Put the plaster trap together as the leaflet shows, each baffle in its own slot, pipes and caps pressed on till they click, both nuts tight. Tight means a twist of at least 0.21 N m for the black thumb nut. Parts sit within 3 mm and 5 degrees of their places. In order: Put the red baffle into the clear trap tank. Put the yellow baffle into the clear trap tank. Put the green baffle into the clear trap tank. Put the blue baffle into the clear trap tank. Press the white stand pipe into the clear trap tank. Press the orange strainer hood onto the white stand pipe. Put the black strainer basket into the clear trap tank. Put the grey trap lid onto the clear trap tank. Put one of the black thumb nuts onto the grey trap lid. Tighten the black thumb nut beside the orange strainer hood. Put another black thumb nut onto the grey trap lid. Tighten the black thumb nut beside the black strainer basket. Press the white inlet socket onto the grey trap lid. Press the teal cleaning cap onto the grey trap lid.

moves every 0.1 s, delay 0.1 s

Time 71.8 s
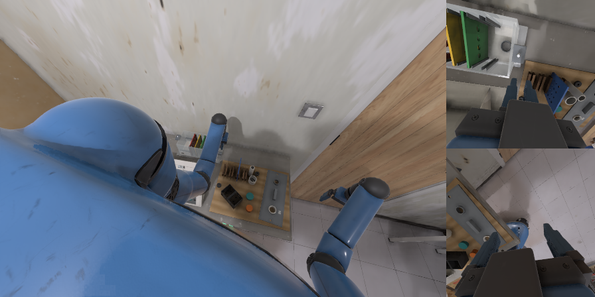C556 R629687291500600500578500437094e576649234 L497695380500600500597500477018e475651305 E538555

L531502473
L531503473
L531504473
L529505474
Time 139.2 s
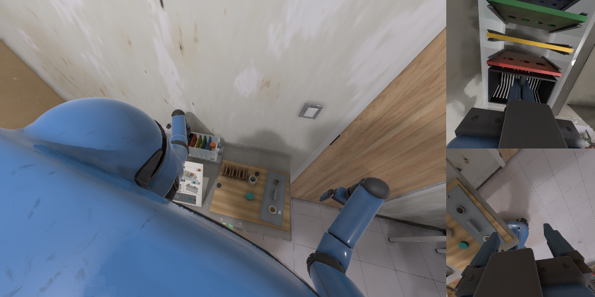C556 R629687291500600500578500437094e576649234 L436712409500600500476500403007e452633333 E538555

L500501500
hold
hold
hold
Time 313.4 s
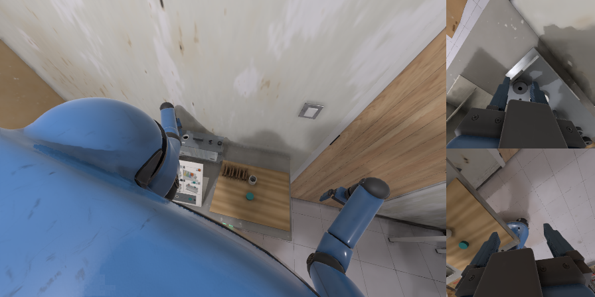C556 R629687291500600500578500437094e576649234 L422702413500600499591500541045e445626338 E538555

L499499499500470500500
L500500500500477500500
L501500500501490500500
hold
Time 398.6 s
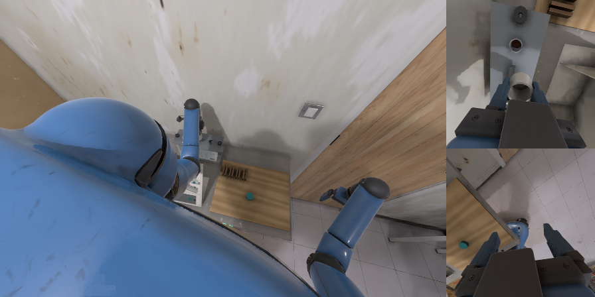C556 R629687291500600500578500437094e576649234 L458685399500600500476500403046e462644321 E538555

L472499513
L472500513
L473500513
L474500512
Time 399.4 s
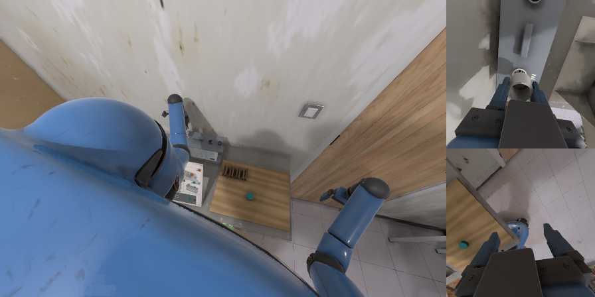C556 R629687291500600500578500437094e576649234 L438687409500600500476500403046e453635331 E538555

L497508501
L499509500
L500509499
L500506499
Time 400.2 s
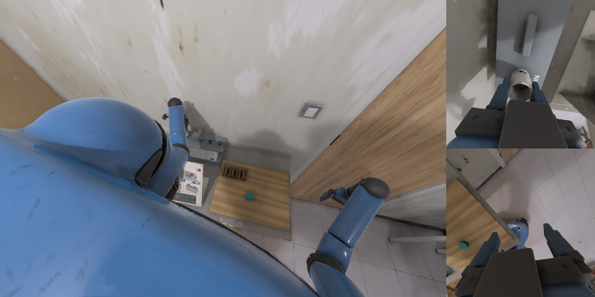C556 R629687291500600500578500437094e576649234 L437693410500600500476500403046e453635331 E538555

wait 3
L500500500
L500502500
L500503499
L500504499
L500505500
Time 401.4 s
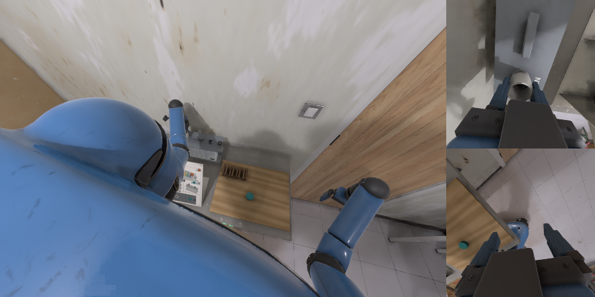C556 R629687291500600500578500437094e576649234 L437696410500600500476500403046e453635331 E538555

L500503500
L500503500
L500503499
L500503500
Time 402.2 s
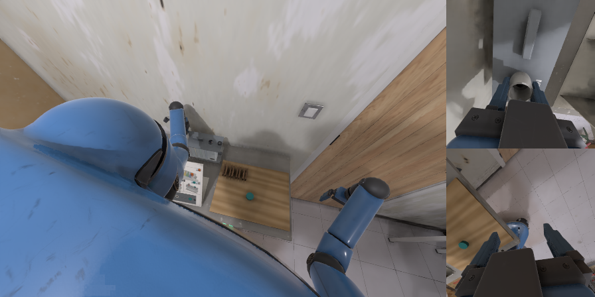C556 R629687291500600500578500437094e576649234 L437698410500600500476500403046e453635332 E538555

L500505500
hold
L500501500
hold
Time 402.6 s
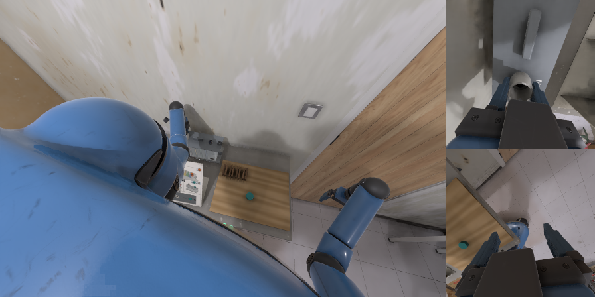C556 R629687291500600500578500437094e576649235 L436698410500600500476500403046e452635332 E538555

hold
hold
hold
hold
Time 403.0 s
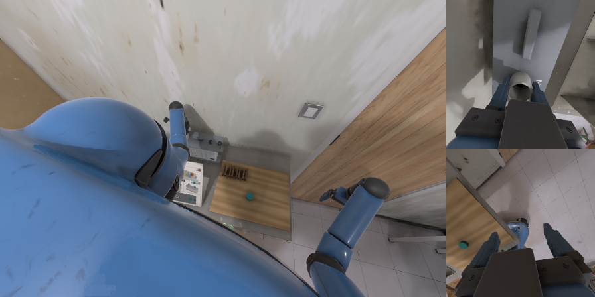C556 R629687291500600500578500437094e576649234 L437698410500600500476500403046e452635331 E538555

L500500500
hold
L500499500
hold
hold
L500498500
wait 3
L500498500500500500520
hold
hold
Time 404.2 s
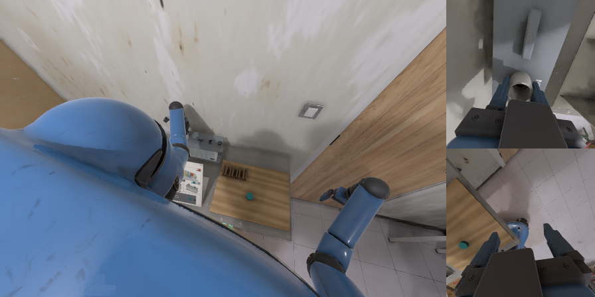C556 R629687291500600500578500437094e576649234 L437698410500600500476500403046e453635331 E538555

hold
hold
hold
hold
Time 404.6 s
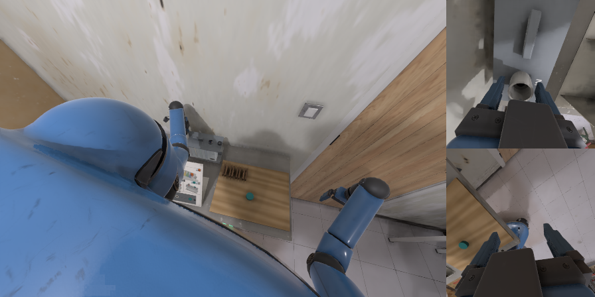C556 R629687291500600500578500437094e576649234 L437698410500600500476500403066e452635331 E538555

L500499499
L500495499
L500489500
L501485499
L502483499
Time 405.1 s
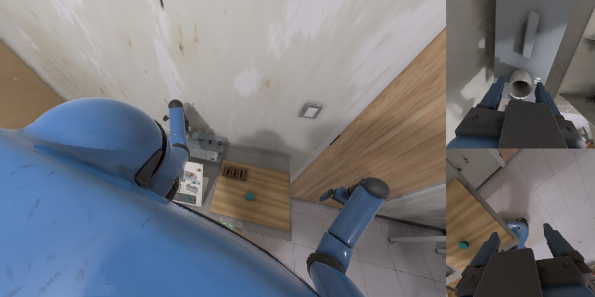C556 R629687291500600500578500437094e576649234 L437695410500600500476500403066e453635331 E538555

L504485497
L507488496
L507493496
L504496497
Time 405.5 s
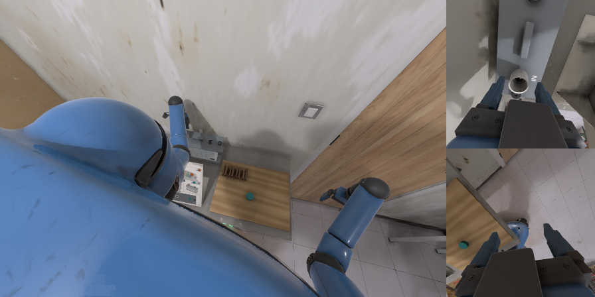C556 R629687291500600500578500437094e576649234 L439688408500600500476500403066e454636330 E538555

L502499499
L501500500
hold
hold
L501500499
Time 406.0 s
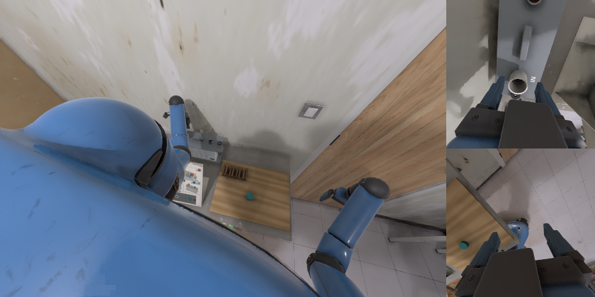C556 R629687291500600500578500437094e576649234 L440688408500600500476500403066e454637329 E538555

L503500498
L508501496
L514501492
L524501487
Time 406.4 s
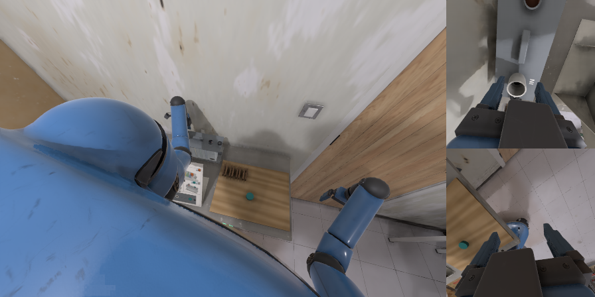C556 R629687291500600500578500437094e576649234 L442688407500600500476500403066e455638328 E538555

L532502483
L538502480
L541503478
L542503478
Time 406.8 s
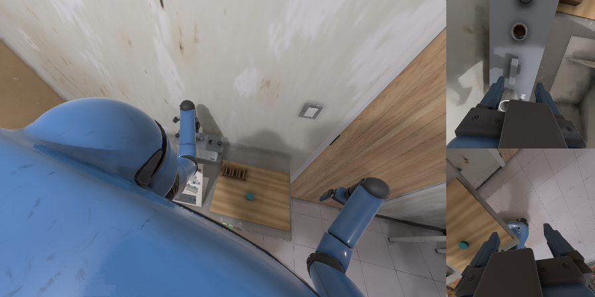C556 R629687291500600500578500437094e576649234 L457689399499600500476500403066e461643321 E538555

L541503478
L541503478
L541503478
L540504477
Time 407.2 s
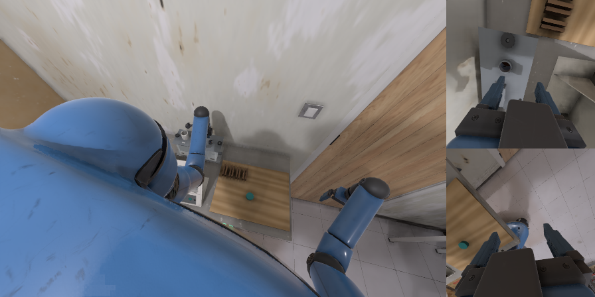C556 R629687291500600500578500437094e576649234 L476691389499600500476500403066e468649312 E538555

L539505476
L537507473
L534510471
L530512468
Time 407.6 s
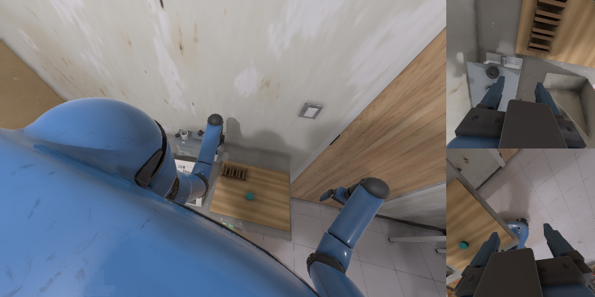C556 R629687291500600500578500437094e576649234 L495694375499600500476500403066e473653300 E538555

L528513466
L528513465
L528513465
L528514465
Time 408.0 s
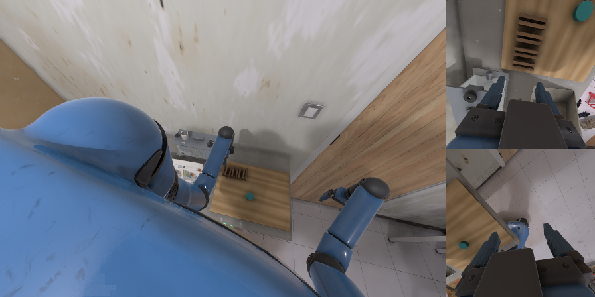C556 R629687291500600500578500437094e576649234 L506699362499600500476500403066e473655291 E538555

L528515465
L527515466
L527515466
L528514466
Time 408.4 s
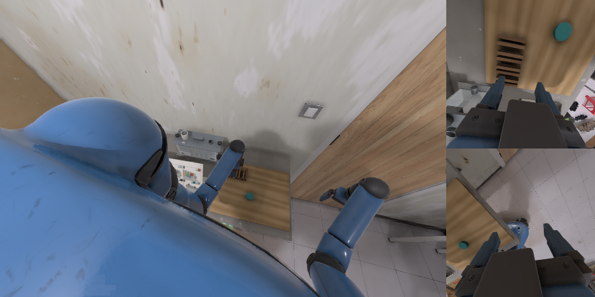C556 R629687291500600500578500437094e576649234 L518706346499600500476500403066e472657282 E538555

L528514466
L527514466
L526514467
L525514469
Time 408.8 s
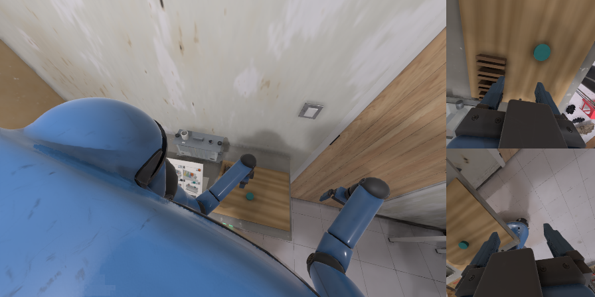C556 R629687291500600500578500437094e576649234 L532713329499600500476500403066e471658277 E538555

L523514473
L518514479
L514514485
L508513491
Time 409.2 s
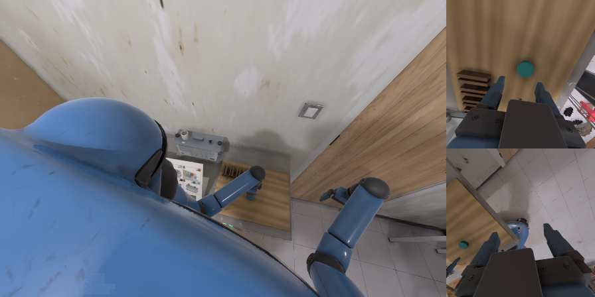C556 R629687291500600500578500437094e576649234 L540720319499600500476500403066e472658277 E538555

L503512495
L501512498
L501510499
L500507499
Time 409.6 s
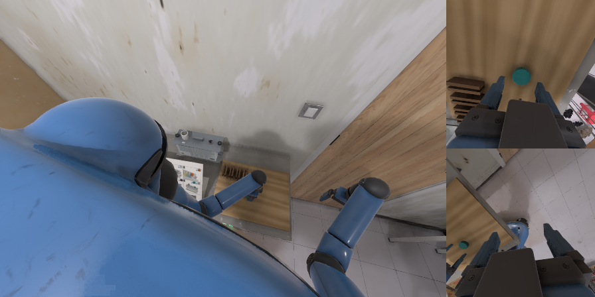C556 R629687291500600500578500437094e576649234 L541725318500600500476500403066e473657277 E538555

L500505500
L500503500
L500501500
hold
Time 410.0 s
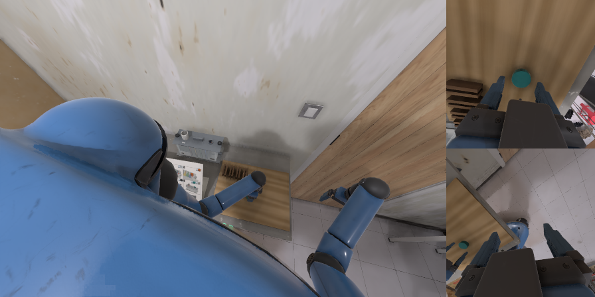C556 R629687291500600500578500437094e576649234 L541727318500600500476500403066e473657277 E538555

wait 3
L500501500500500500503
L500504499
L500506499500500500496
L499508500
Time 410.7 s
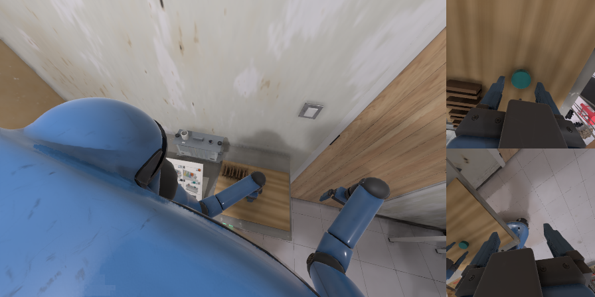C556 R629687291500600500578500437094e576649234 L541728318500600500476500403067e473657277 E538555

L499510500500500500491
L500511499
L500510499
L500508499
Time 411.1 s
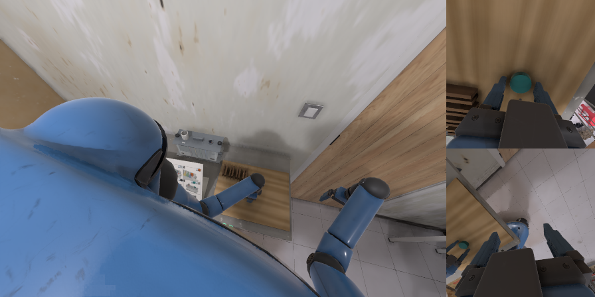C556 R629687291500600500578500437094e576649234 L541733317499600500476500403060e474657277 E538555

L500507500
L500504500
L500501500500500500503
hold
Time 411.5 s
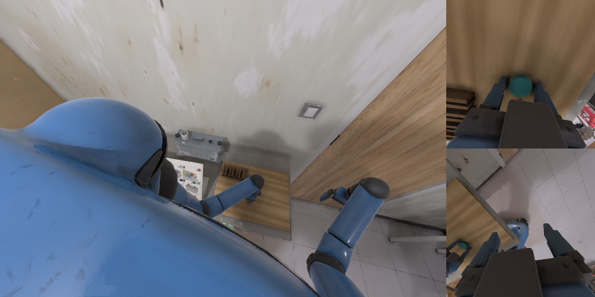C556 R629687291500600500578500437094e576649234 L541735317499600500476500403060e474657277 E538555

L500500500500500500460
L500500499500500500460
L500500500500500500460
L500500500500500500460
L500499500500500500460
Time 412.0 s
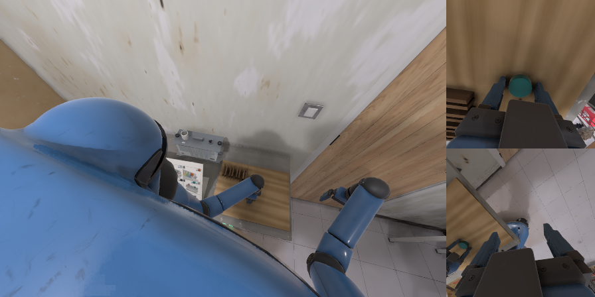C556 R629687291500600500578500437094e576649234 L541736317499600500476500403047e474657278 E538555

L500499500500500500460
L500500500500500500490
L500500500500500500490
L500500500500500500490
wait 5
L500499500
L500497500
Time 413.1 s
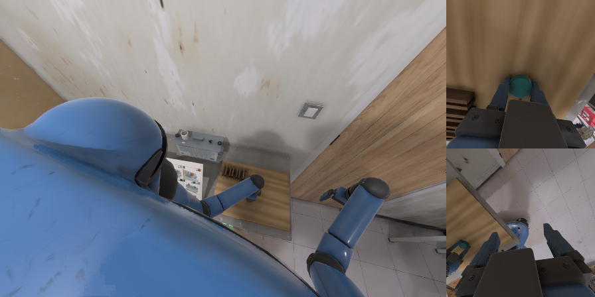C556 R629687291500600500578500437094e576649234 L541735317499600500476499403044e474657278 E538555

L499494500
L499491500
L497486503
L494481508
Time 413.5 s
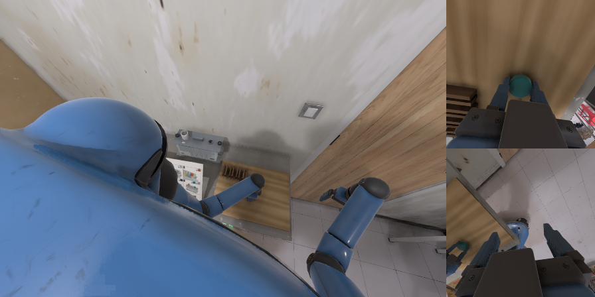C556 R629687291500600500578500437094e576649234 L540731318500600500476500403044e473657277 E538555

L489479516
L485479522500500500500
L482480527
L480481531
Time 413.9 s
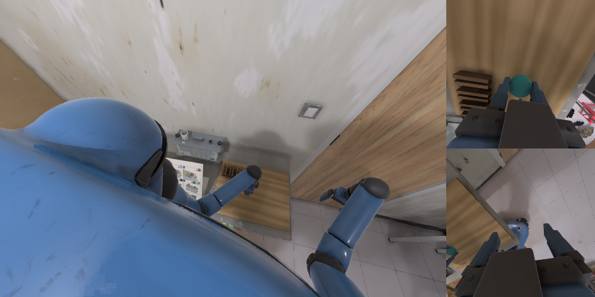C556 R629687291500600500578500437094e576649234 L534722327500600499476499403044e472658278 E538555

L479481534
L478481534
L478480534
L478479533
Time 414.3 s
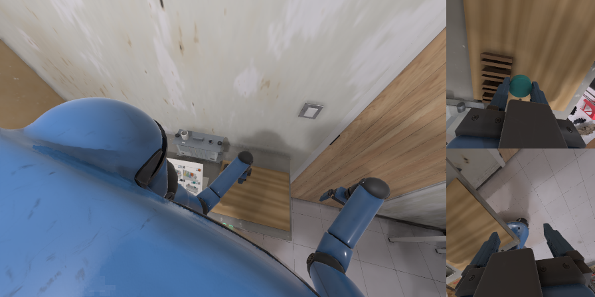C556 R629687291500600500578500437094e576649234 L526714340500600499476499403044e472657280 E538555

L478479533
L478479533
L478479533
L478480533
